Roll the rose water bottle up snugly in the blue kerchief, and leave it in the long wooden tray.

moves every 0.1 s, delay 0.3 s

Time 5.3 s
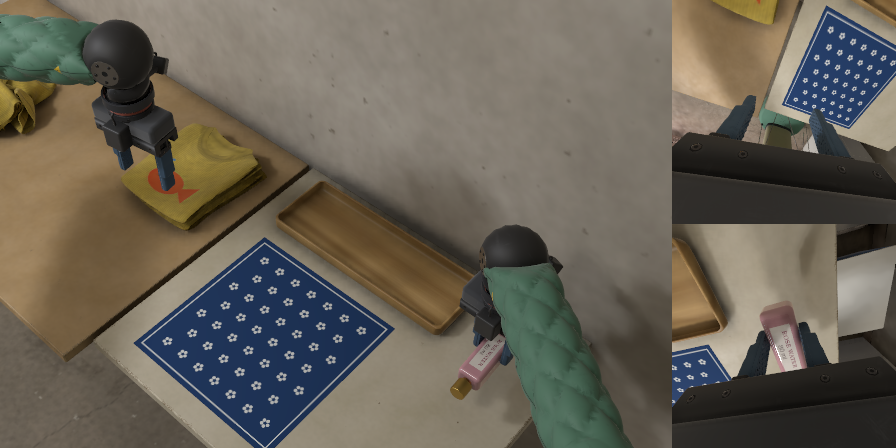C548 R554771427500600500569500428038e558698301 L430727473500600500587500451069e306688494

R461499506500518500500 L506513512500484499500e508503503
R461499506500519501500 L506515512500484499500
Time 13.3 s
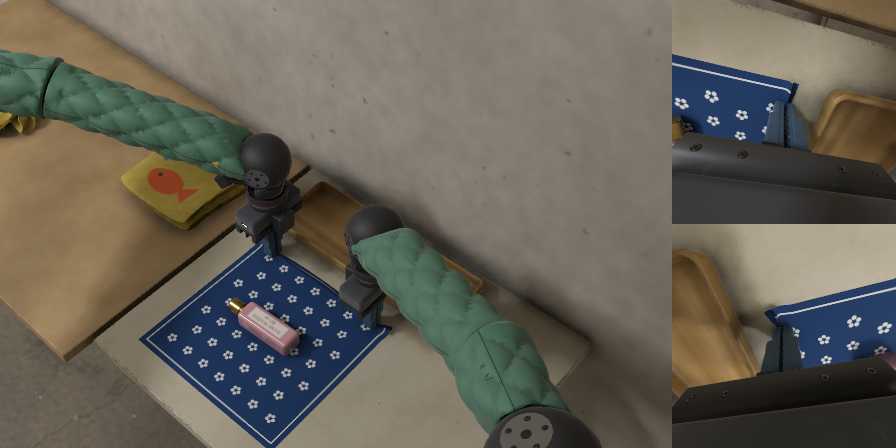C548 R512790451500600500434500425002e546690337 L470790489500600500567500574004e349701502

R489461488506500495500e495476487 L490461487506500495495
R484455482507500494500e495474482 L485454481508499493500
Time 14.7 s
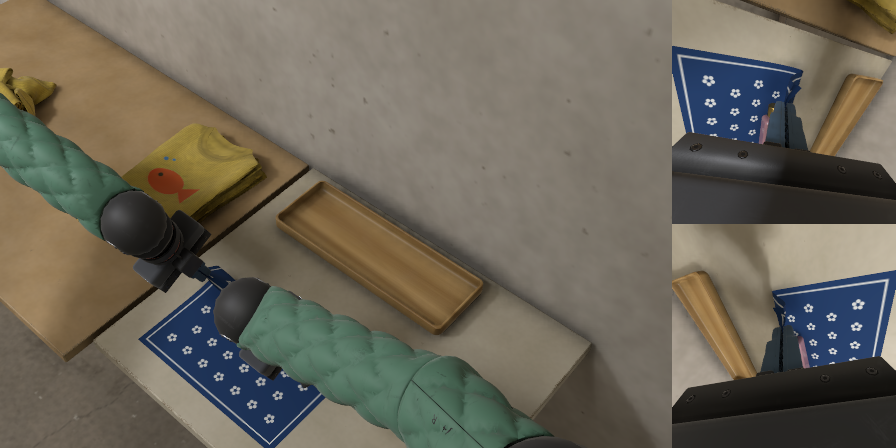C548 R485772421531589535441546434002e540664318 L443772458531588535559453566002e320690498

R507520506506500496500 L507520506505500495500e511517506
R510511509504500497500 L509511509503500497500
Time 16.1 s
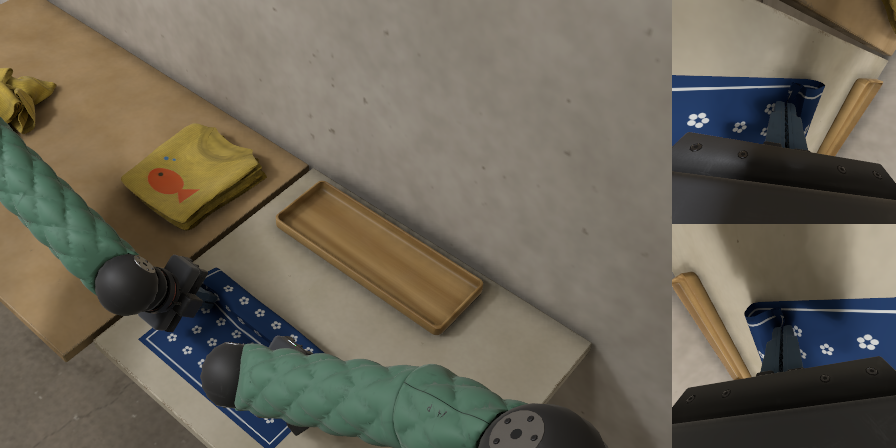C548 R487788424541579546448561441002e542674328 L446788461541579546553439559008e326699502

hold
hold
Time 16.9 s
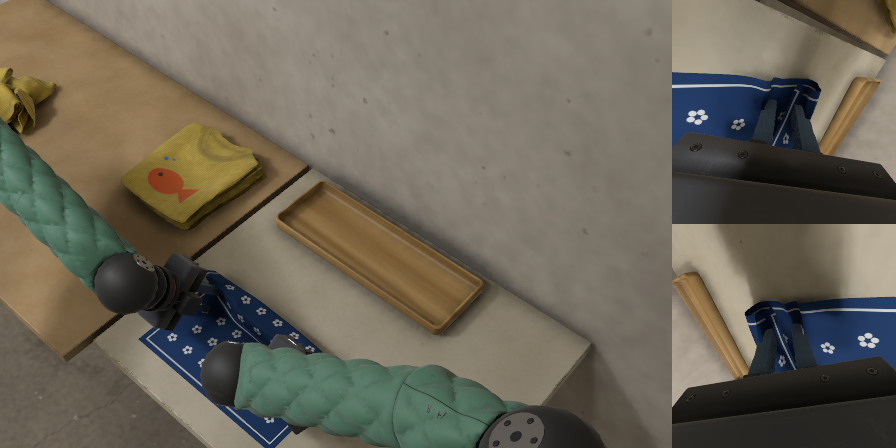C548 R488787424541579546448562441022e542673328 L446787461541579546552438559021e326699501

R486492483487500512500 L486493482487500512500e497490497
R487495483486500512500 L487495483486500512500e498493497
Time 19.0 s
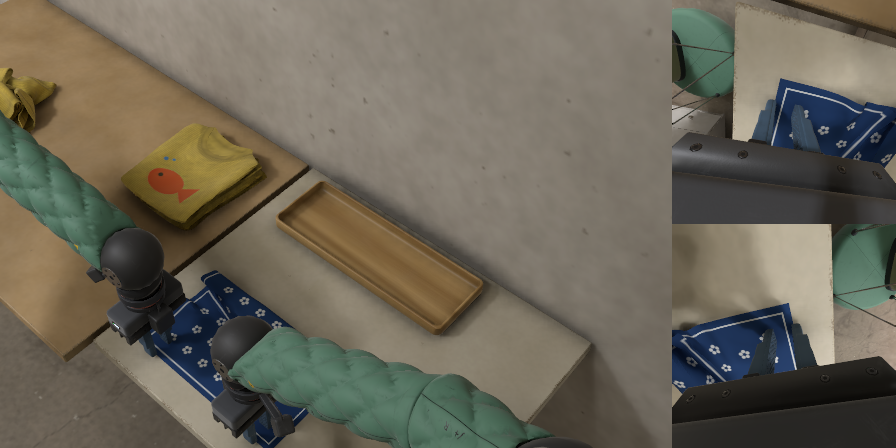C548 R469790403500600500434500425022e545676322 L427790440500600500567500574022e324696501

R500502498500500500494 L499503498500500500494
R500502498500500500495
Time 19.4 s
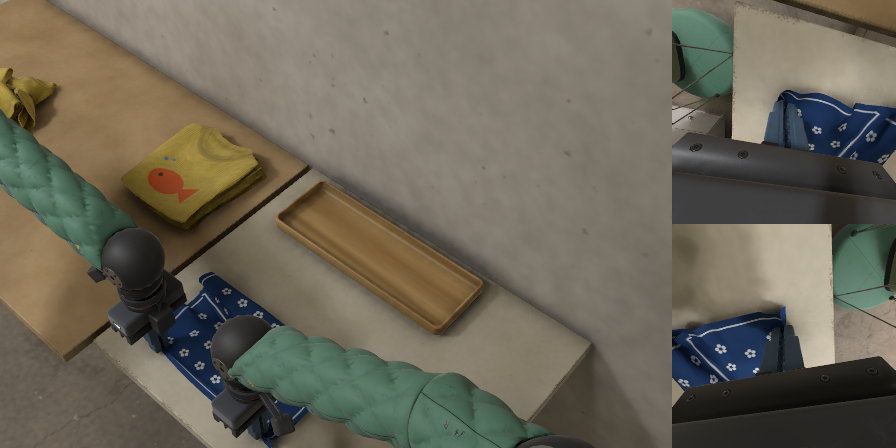C548 R469790403500600500434500425003e545676322 L427790440501600500567499574003e323696500

hold
hold
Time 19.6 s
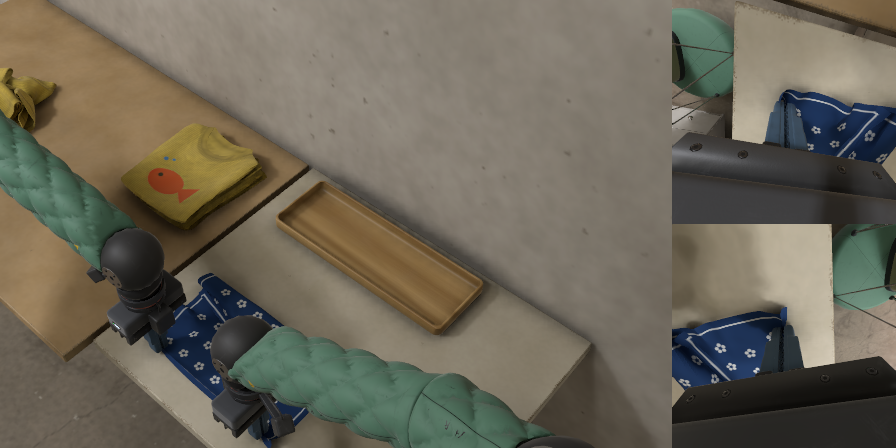C548 R469790403500600500434500425003e545675322 L427790440501600500567499574003e323696500

hold
hold
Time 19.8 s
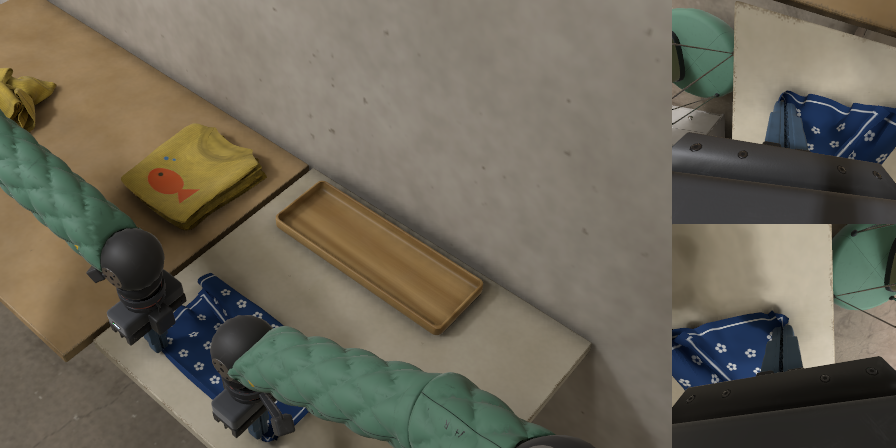C548 R469790403500600500434500425002e545675322 L427790440501600500567499574003e323696500

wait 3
R502490501498500502500 L502490501498500502500
R505476505497500503500e500497493 L505477504496500504500e502491497
R509463510495500504500e499494490 L511464509495500505500e504486497
R513457514494501505500e500497492 L515456514494500506500e506486497
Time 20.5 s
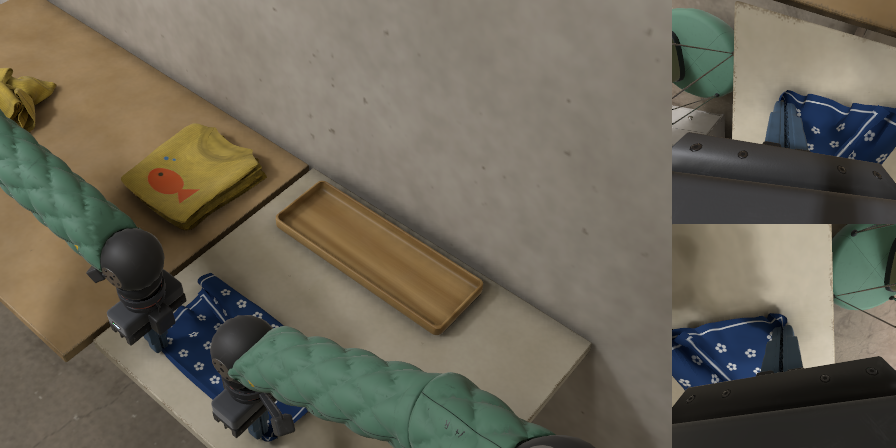C548 R469790403500600500434499425002e545675322 L427790440500600500567500574002e323696500

R520460521493500507500e502503498 L521459521493500506500e511491498
R525469527493500507500e503508507 L526468526493500506500e518495500
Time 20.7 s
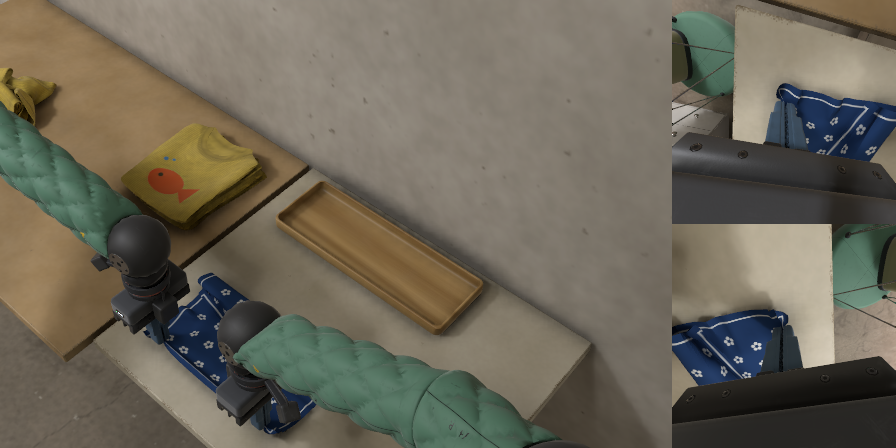C548 R471784404497600497434496425002e545675320 L429784442497600496567505574002e323695500

R529479531493500507500e503512516 L529478531493500507500e526499501
R531487533493500507500e502515522 L531487533492500507500e532503503
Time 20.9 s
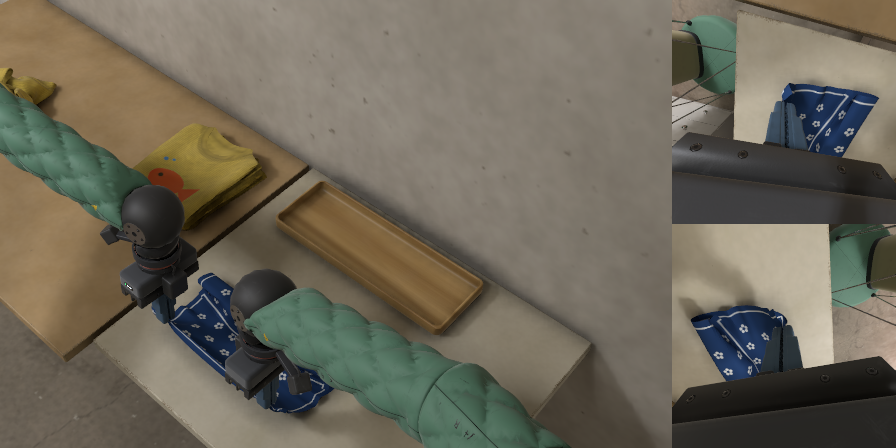C548 R475773410491599490434487426002e545673317 L433773447492599490566513574002e324690498

R530496532492500507500 L530497532492500507500e535508504
R527505529491500507500 L527506529492500508500e537513505
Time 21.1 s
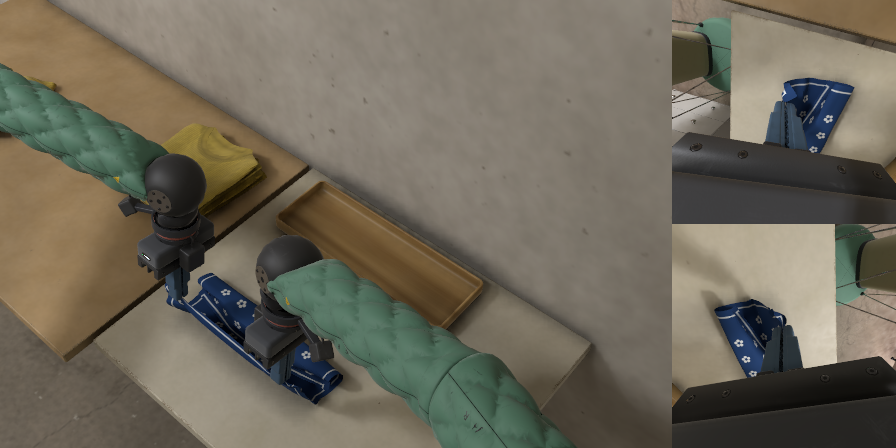C548 R481768417486598485435480427002e545675319 L440768454487598485565520573002e329689499

R523516524491500507500 L523516524492500508500e538518505
R519525519492500507500 L519525520492500507500e537522505
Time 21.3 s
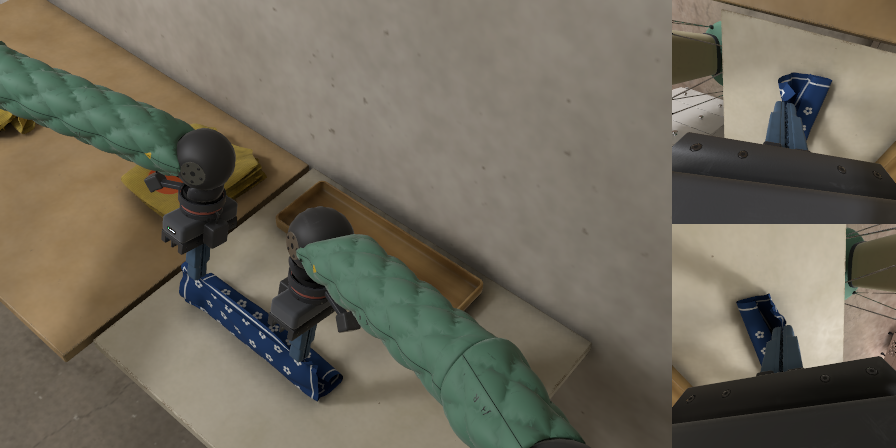C548 R488767424481596479436472428002e546678324 L446767462481596478564529571002e335690499

R512531512493500507500 L512531512492500507500e532524505
R506533505493500507500 L505533505493500507500
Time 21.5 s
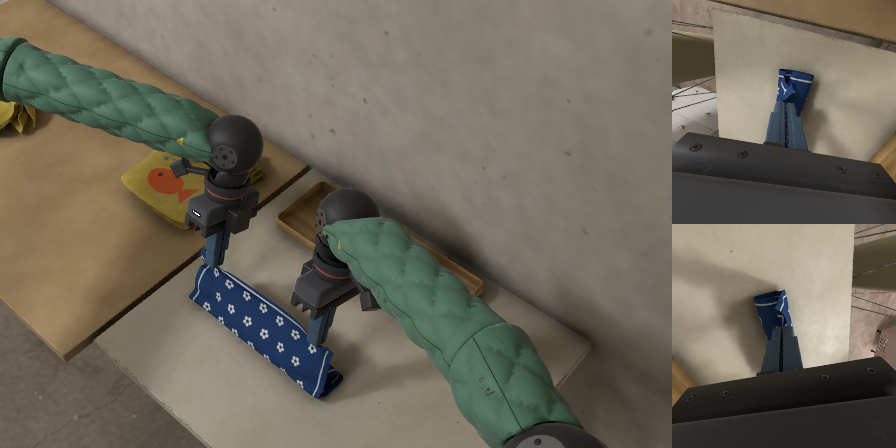C548 R492769429477594474438465430002e546680327 L451769466477594474562535570002e338691500

R498528497494500506500 L498528497495500506500
R493520491495500504500 L493519491496500504500
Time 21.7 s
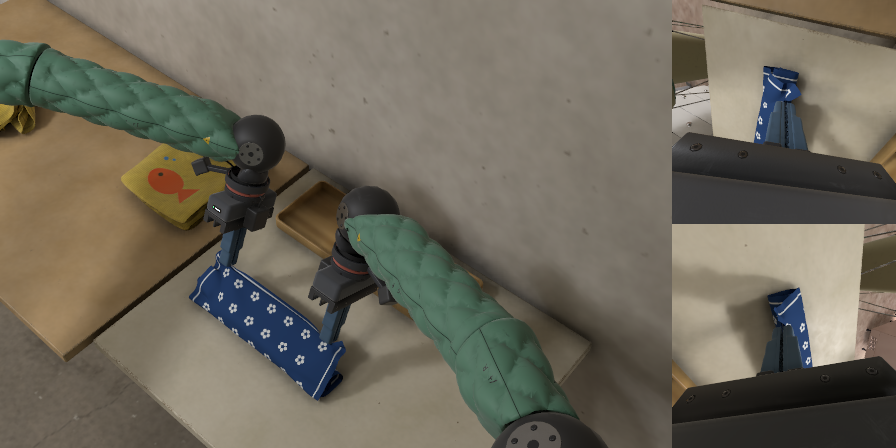C548 R496775433472590468440457433002e546686333 L454775471472590468560543567002e345695501

R491510489 L491509488
R492502491 L492502490
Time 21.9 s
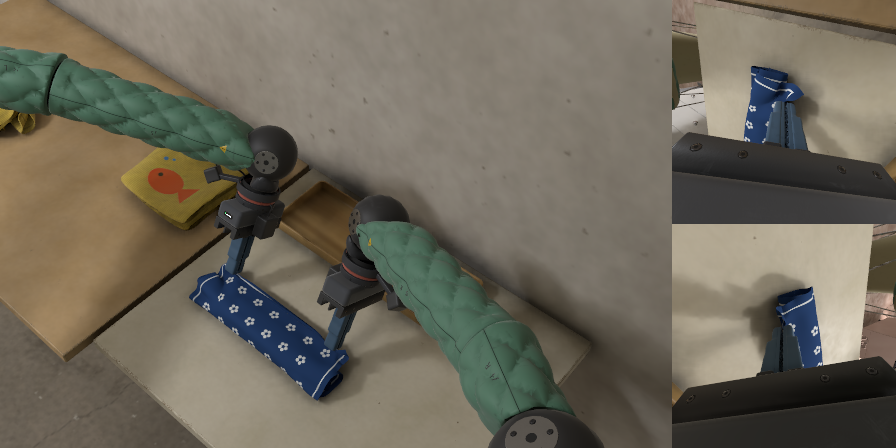C548 R497783434467587463442451435002e547692337 L455783471467587463558550565002e350700502

R496499494 L495499494
hold
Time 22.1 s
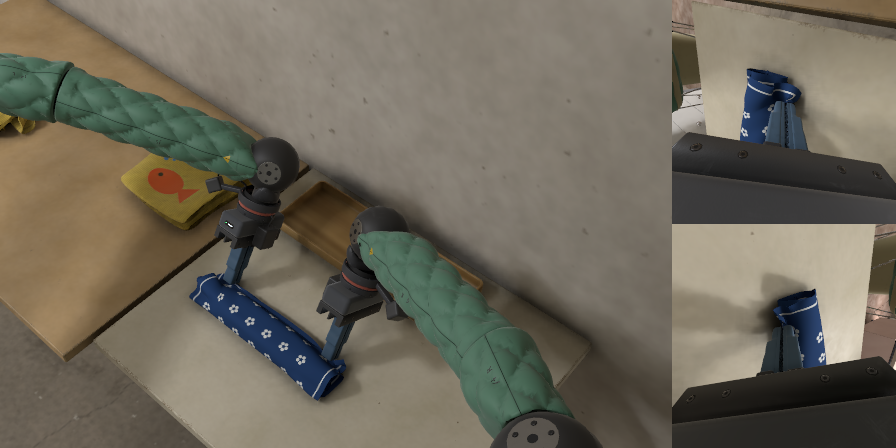C548 R494787431465585460443447437002e548696338 L453787469465585460557553563002e350704503

hold
L501500499
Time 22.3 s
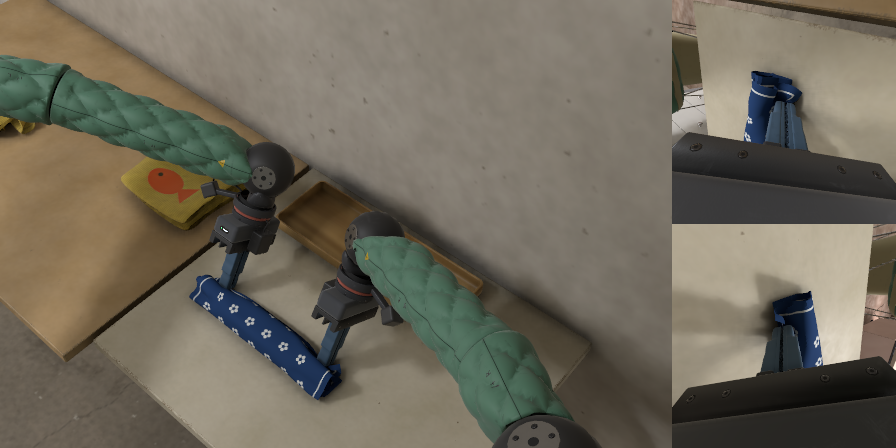C548 R493786430465585461443447437002e548696338 L451787467465585461557553563002e350704503

hold
hold
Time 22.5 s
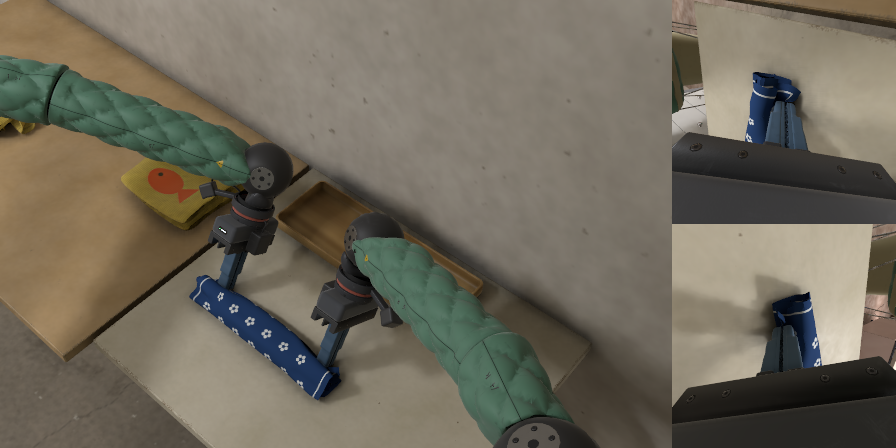C548 R493787430465585460443447437002e548696338 L452787468465585461557553563002e350704503

hold
hold
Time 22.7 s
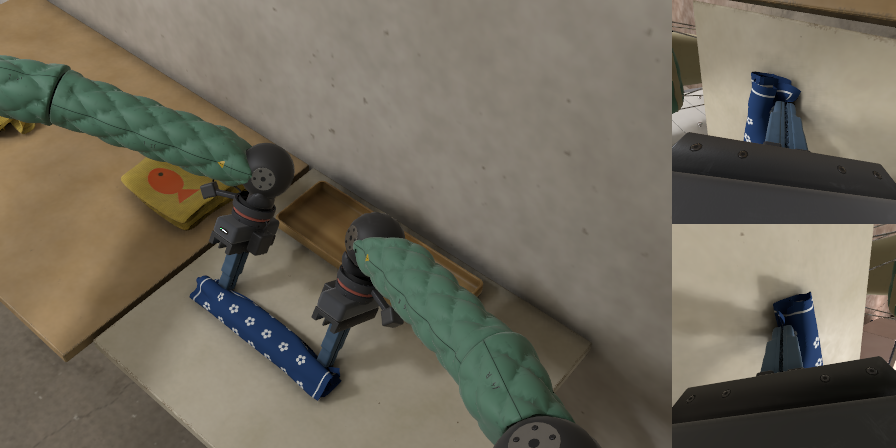C548 R494787430465585460443447437002e548696338 L452787468465585460557553563002e350704503

hold
hold
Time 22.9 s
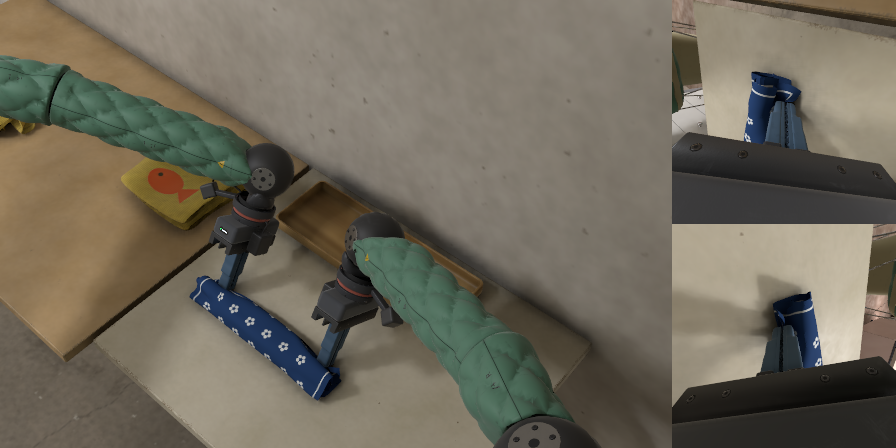C548 R493787430465585460443447437002e548696338 L452787468465585460557553563002e350704503

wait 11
R499498498500500501516 L500498499500500500516
hold
R500499499
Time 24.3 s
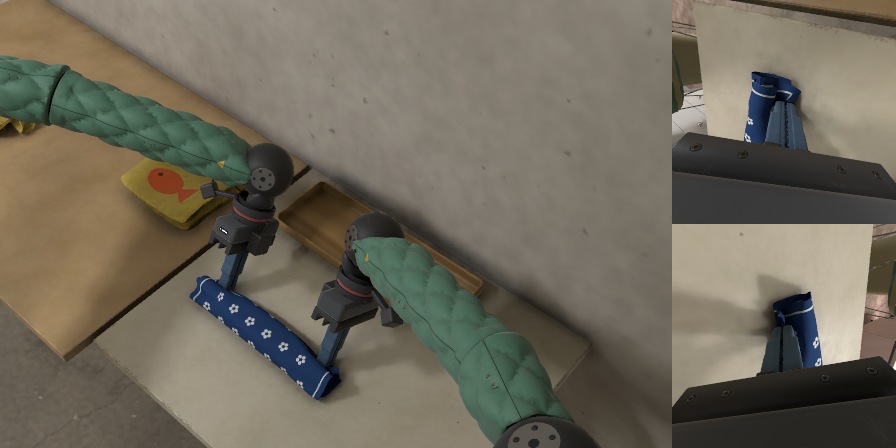C548 R493787430465585460443447437002e548696338 L452787468465585460557553563002e350704503

hold
hold
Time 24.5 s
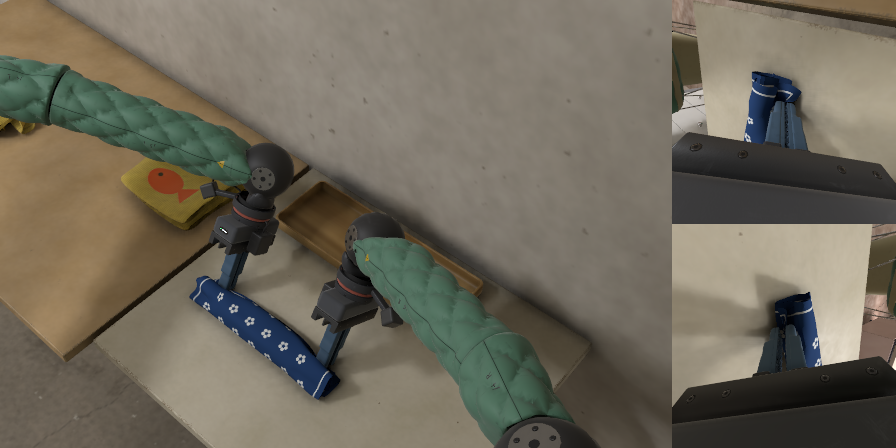C548 R493787430464585460444447437017e548696337 L452787468465585460557553563002e350704503

R500497498 L500497499
R500495498 L500495499
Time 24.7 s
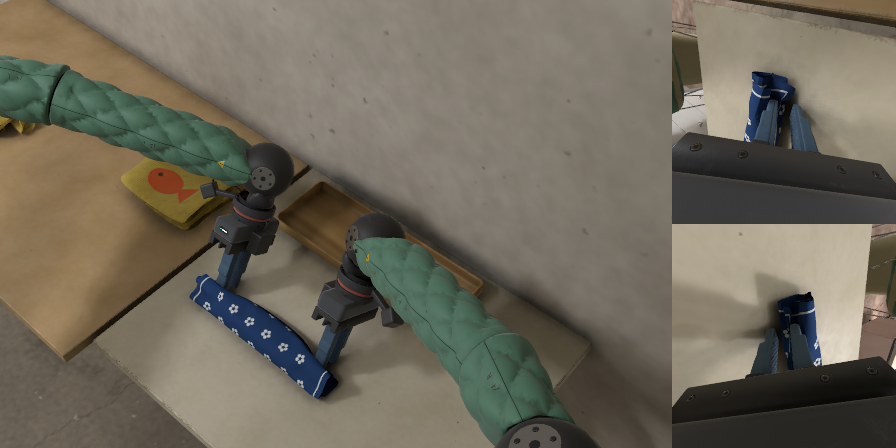C548 R493787430464585460444447437018e549697338 L452787468465585460557553563018e350704503

hold
hold
